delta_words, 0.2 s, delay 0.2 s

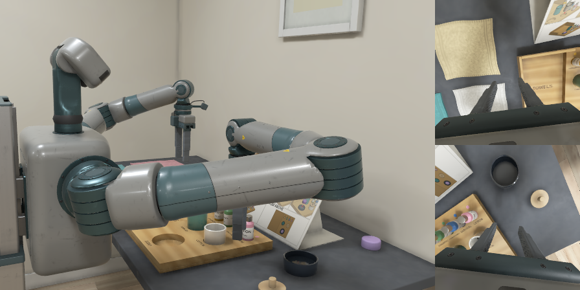R 70 418 1045, 1 100 1, -21 1 -98, 62. L -126 344 1590, 0 100 0, 47 1 -88, 60. Base. Camera 1324, 1 18 98, 100 -3 0

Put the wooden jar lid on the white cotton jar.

R right 54 down 13 near 88 tipaway 0 close 12 L right 0
